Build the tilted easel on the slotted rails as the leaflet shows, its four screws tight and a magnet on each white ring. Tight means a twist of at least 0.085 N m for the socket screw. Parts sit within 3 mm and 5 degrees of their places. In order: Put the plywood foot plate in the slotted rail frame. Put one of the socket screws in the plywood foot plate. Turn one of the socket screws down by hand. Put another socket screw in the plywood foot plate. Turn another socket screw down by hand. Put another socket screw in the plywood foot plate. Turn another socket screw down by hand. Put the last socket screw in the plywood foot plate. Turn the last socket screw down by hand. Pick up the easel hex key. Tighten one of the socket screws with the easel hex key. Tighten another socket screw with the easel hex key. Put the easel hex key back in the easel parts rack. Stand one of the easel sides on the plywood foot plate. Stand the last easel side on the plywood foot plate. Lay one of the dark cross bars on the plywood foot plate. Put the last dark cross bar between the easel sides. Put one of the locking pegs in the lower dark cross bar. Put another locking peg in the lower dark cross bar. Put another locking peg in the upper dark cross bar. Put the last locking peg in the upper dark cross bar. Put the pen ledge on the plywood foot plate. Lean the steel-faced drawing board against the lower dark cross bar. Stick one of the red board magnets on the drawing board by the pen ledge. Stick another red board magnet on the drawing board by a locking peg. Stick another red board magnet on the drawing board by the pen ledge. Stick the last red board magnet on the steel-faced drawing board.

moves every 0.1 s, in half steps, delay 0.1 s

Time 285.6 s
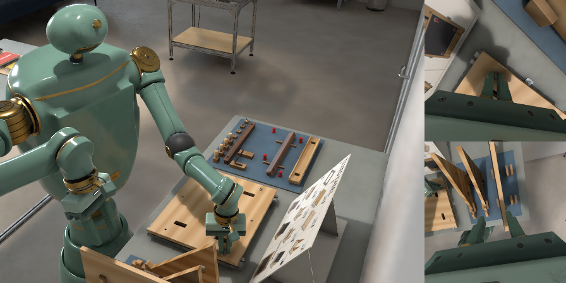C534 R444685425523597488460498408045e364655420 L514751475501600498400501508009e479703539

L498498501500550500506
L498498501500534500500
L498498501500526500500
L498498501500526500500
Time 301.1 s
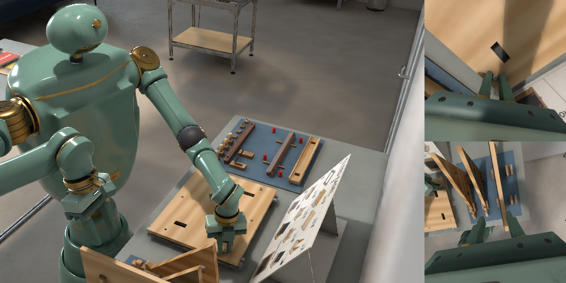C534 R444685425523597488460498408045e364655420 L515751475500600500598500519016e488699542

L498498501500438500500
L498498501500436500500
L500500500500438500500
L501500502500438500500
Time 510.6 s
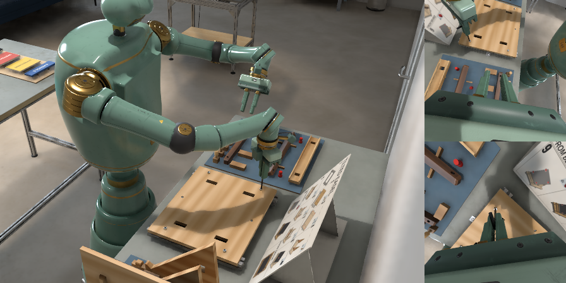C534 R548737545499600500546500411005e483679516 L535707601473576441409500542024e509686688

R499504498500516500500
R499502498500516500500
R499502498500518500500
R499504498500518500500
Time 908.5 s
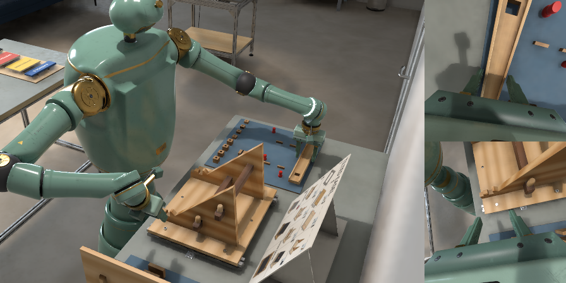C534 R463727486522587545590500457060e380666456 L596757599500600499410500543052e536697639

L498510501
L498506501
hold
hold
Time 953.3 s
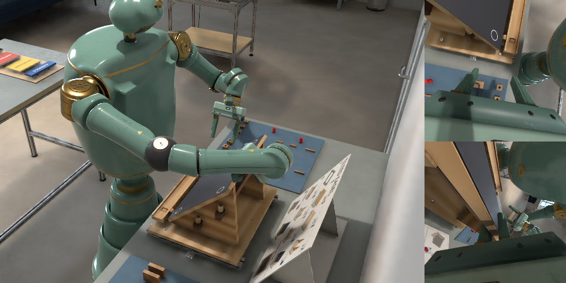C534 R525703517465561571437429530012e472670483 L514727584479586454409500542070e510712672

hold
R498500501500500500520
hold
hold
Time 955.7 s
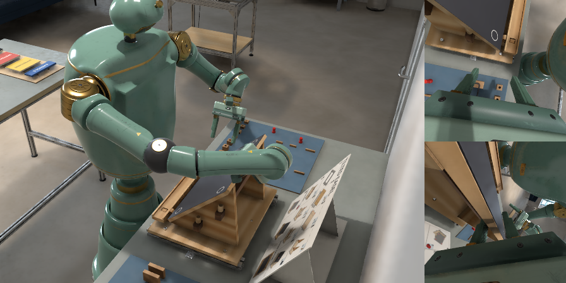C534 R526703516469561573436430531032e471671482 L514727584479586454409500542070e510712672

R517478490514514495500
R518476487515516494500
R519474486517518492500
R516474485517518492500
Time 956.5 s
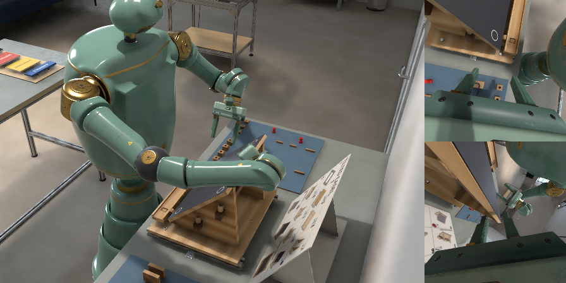C534 R531692510491547588436430531032e465674477 L514727584479586454409500542070e510712672

R455468473494500499500
R447472465490500500500
R438476456486498501500
R433476450481498502500
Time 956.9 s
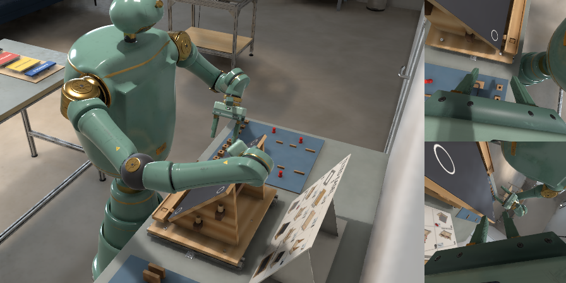C534 R522686504493550587436431534032e457674469 L514727584479586454409500542070e510712672

R431478447478498501500e445478459
R428478444478498501500
R427480442480498503500
R430480442481500502500
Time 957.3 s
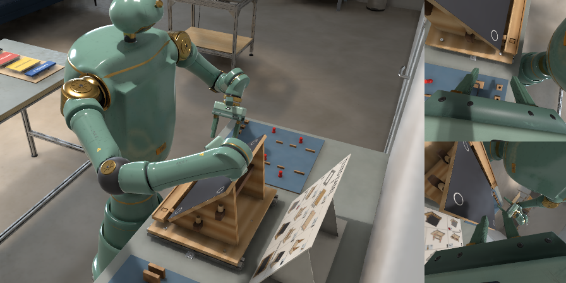C534 R508681493492562578436437543032e444670460 L514727584479586454409500542070e510712672

R439488451482508499500
R446496458482516496500
R453506460485522494500
R456508461487526492500
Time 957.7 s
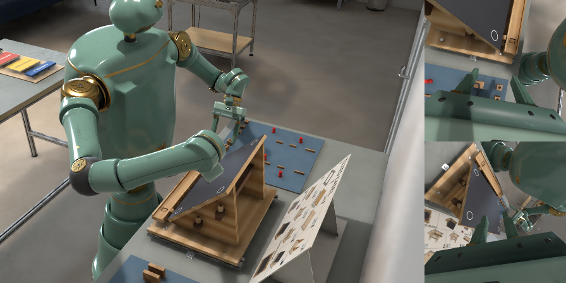C534 R495679483497572570438444555032e430666454 L514727584479586454409500542070e510712672

R457510462487528492500
R458508464487528492500e424516494
R457508462487528492500
R456508461487528492500
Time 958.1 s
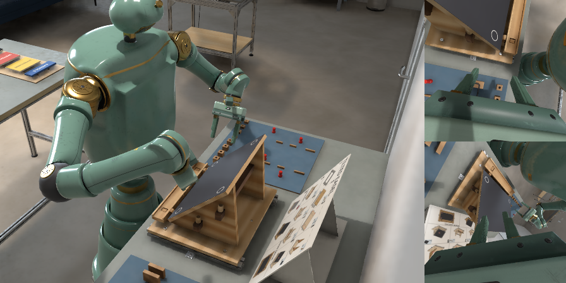C534 R486681475515578561448454572032e413669451 L514727584479586454409500542070e510712672

R456508461486528491500
R455510459487528490500
R455508459488528491500
R457506459487528492500
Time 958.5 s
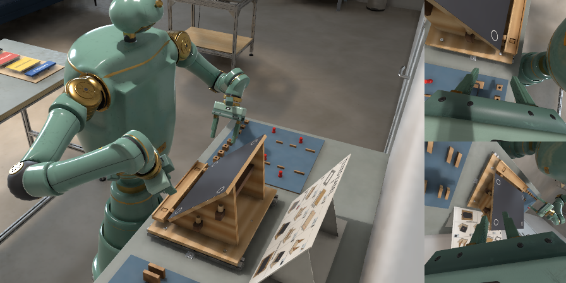C534 R476683466532582548462465586032e394668453 L514727584479586454409500542070e510712672

R467504469490520493500
R478500481494514495500
R487500490
R495500496
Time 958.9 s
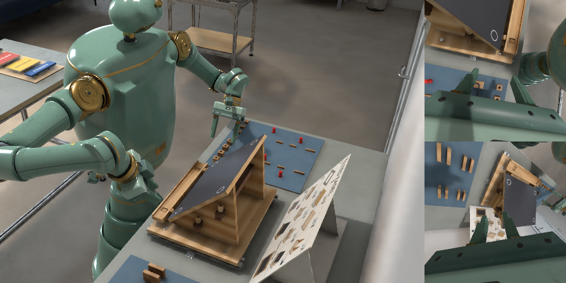C534 R469684459543583536475473593032e378657457 L514727584479586454409500542070e510712672

R500500500
hold
hold
hold
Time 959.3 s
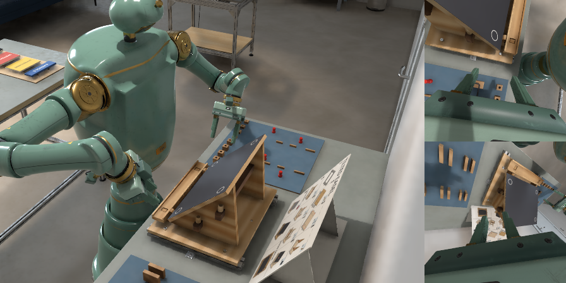C534 R469684459544583535476473593032e377656457 L514727584479586454409500542070e510712672

B497498499
B490493498
B481487495
B474483493
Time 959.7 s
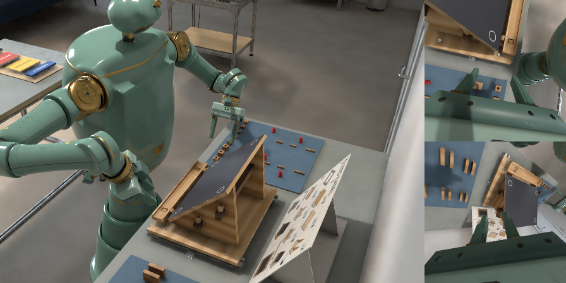C534 R467684459543583535476473593032e374656457 L512727583478586454409500542070e508712671

B472482493
B475485494
B484490496
hold
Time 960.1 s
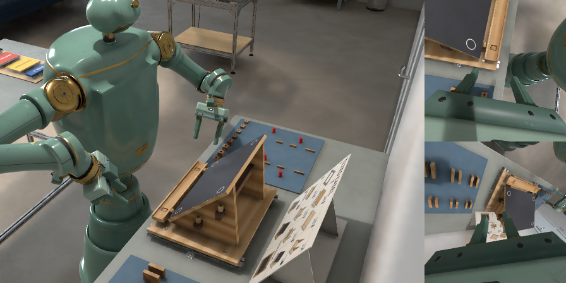C534 R449684457545583534478473594032e359656458 L497727581478586455410501544070e497712669

hold
hold
hold
hold
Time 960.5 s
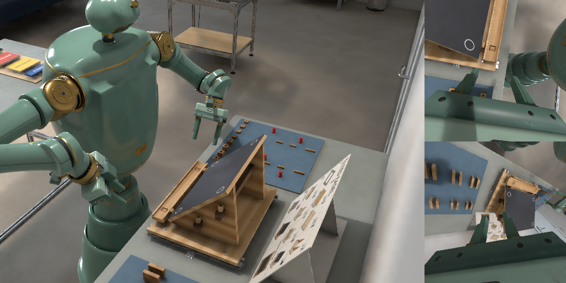C534 R449684457544583534478473594032e357656458 L497727581478586455410500544070e495712669

hold
hold
hold
hold
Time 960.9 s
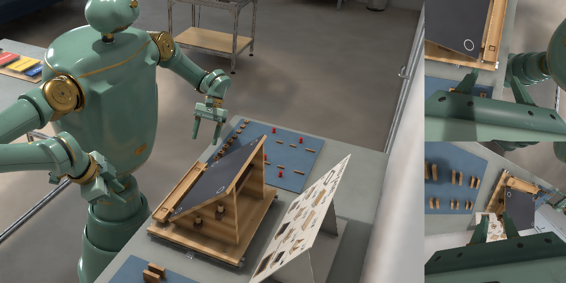C534 R449684457544583534478473594032e357656458 L497727581478586455410500544070e495712669

L521502502500492500465
L547504503500482500500
L566508506500474500500
L578510507500468500500e493506500
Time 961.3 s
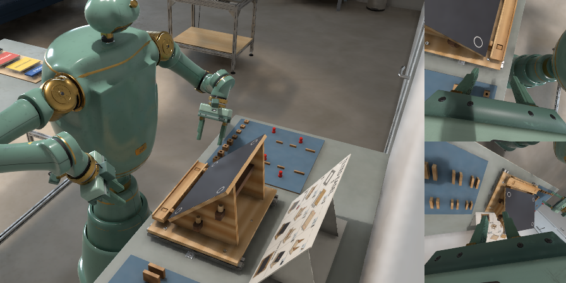C534 R449684457544583534478473594032e357656458 L503728581481586453407500537070e495711669

L584510510500464500500
L587512510500464497500
L590512510500464497500e500506490
L589510509500464500500
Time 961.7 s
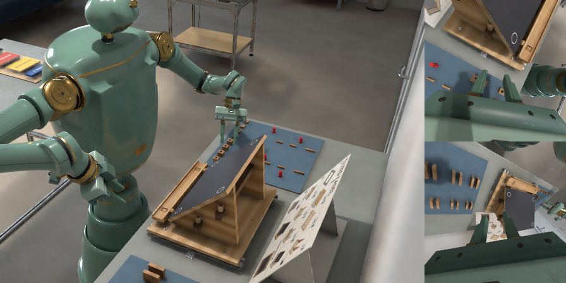C534 R449684457544583534478473594032e357656458 L521730583494586450401500513035e495712669

L590510510500464500500
L589510509499466498493e508510477
L580516503500474497500
L569520496502482499500
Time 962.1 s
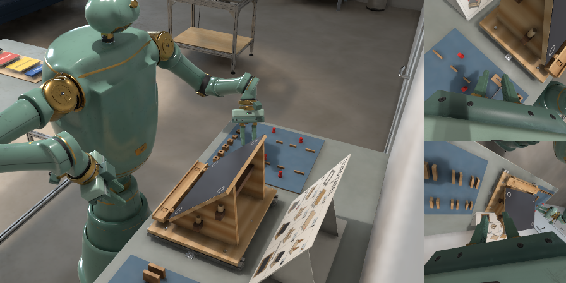C534 R449684457544583534478473594032e357656458 L540733584506586449401499488028e496713665

L559524489502490499500
L554526485e511512457
L548528484
L546528485
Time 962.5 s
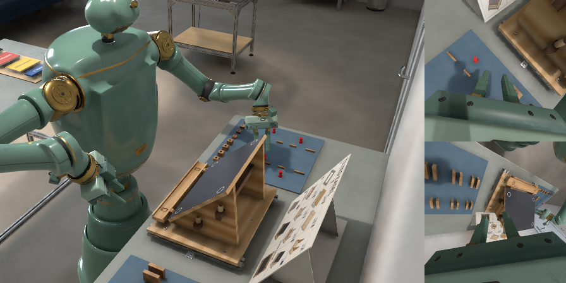C534 R449684457544583534478473594032e357656458 L553738582509587451402500482028e499715658

L545528484
L547528483
L548526481
L545526484
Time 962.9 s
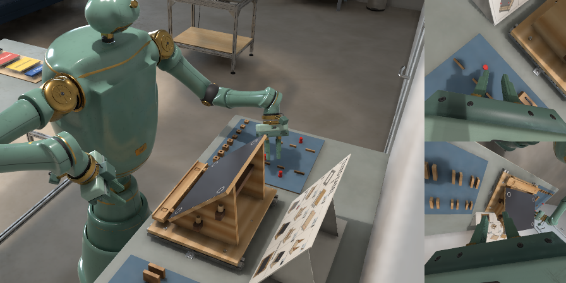C534 R449684457544583534478473594032e357656458 L563744578509587451402500482028e502715649

L536522488
L524514492
L512506496
hold
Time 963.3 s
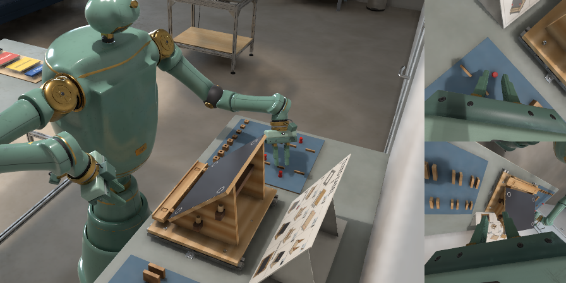C534 R449684457544583534478473594032e357656458 L570749576509587451402500482028e506714643

hold
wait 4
L500502500
L499506498
L498510497
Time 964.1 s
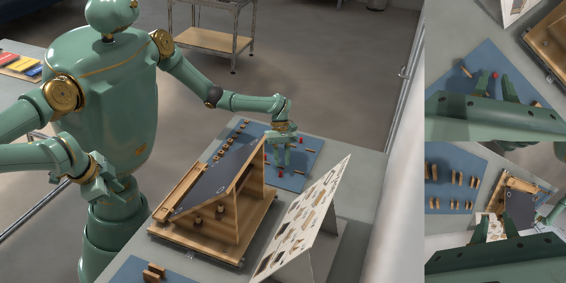C534 R449684457544583534478473594032e357656458 L570749576509587451402500482028e506714642

L498512497
L499510498
L499510498
L498510497
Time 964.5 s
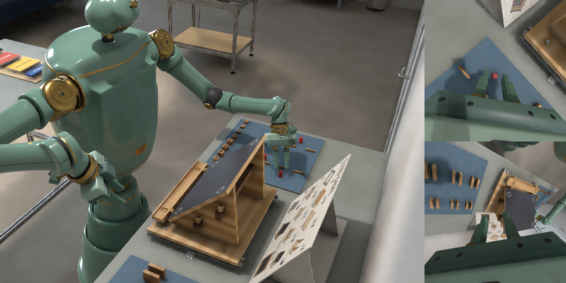C534 R449684457544583534478473594032e357656458 L569751575509587451402500482028e505715642

L498510497e491508492
L498510497
L498510497
L499512498500498500500
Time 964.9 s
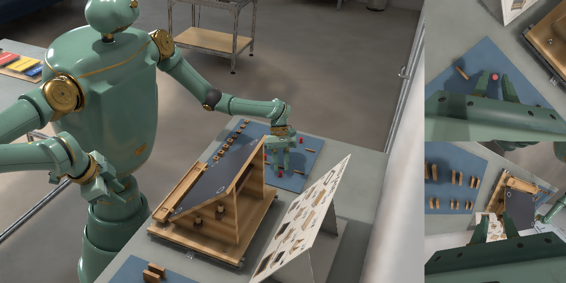C534 R449684457544583534478473594032e357656458 L569753574509586451402500482028e504716640

L499512498
L499510498
L500510497
L500510497
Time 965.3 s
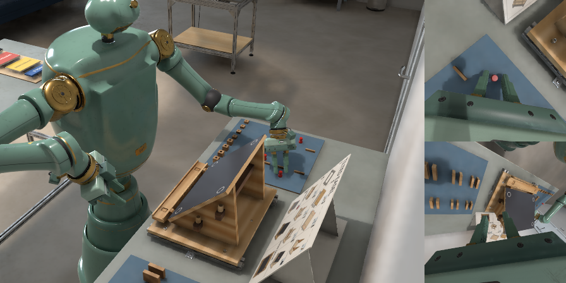C534 R449684457544583534478473594032e357656458 L569756574510586451402500481028e503717640

hold
hold
hold
hold
L500500500
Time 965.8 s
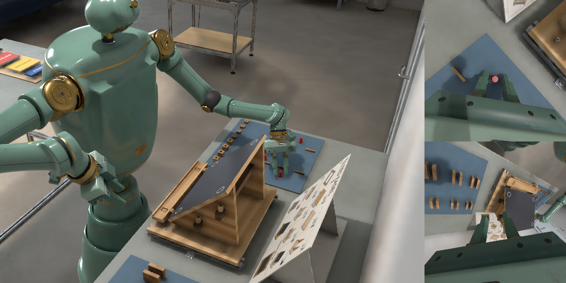C534 R449684457544583534478473594032e357656458 L569757573510586451402500481028e503717639

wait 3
L498498501497500500495
hold
L500500500500500500495
hold
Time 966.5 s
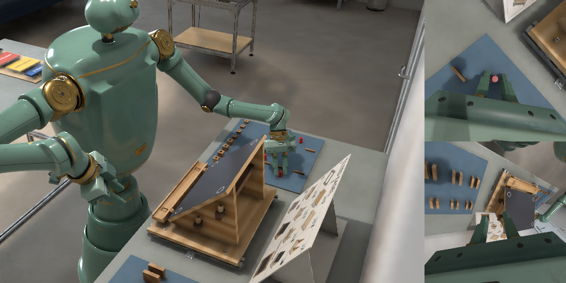C534 R449684457544583534478473594032e357656458 L569757573510586450402500481023e503717639

L500500500500500500495
hold
L498498501500500500495
hold
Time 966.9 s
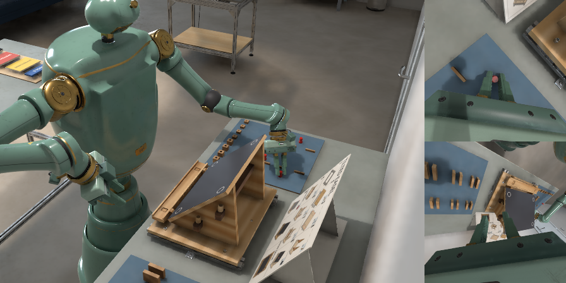C534 R449684457544583534478473594032e357656458 L569757573510586450402500481014e503717639

hold
hold
L500500500500500500496
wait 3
L500484500
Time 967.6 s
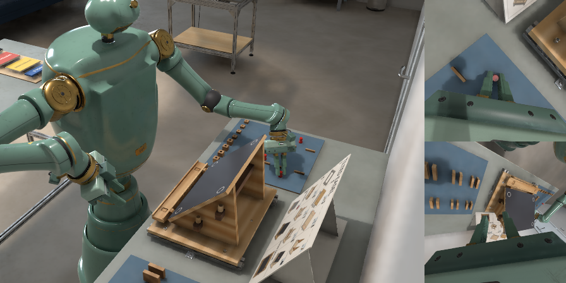C534 R449684457544583534478473594032e357656458 L569757573510586450402500481012e503717639

L499468498
L499454498500502500500
L494446499
L476436501502508496500
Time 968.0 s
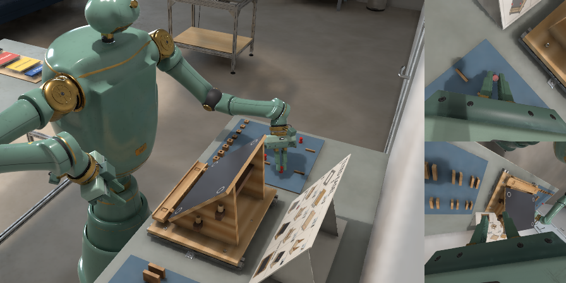C534 R449684457544583534478473594032e357656458 L569750573510586450402500482012e504716640

L455430503503516490500
L444430505503520488500
L440430502502520489500e498492531
L438430501503520490500
